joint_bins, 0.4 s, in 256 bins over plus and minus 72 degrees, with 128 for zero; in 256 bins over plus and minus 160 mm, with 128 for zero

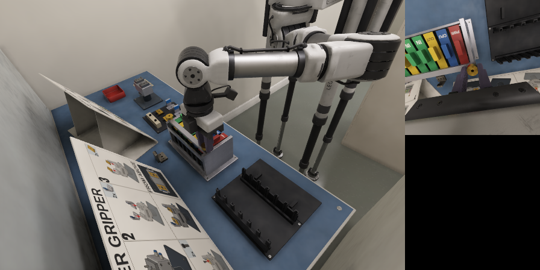R joints -63 100 83 101 -102 -95 -38, 730 102 139, 0 0 -100, 2 100 0, 23. Torso joints 628. Base. Camera 940 423 535, -39 -62 -68, -77 62 -12

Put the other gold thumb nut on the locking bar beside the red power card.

128 128 130 128 128 130 128 1 130 128 128 128
